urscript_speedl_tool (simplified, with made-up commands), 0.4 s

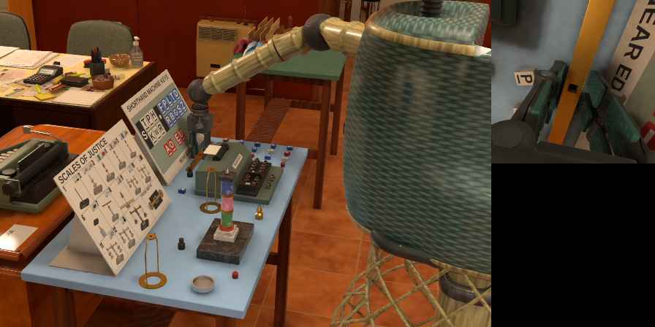R -139 979 2181, 0 100 0, -97 0 25, 30. Base. Camera 997, 1 42 91, 100 -3 0

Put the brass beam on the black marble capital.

speedl(in_tool([0.001, 0.000, -0.001, 0.00, 0.00, 0.00]), a=5)
rq_move(221)
set_base([0.000, 0.000, 0.000])
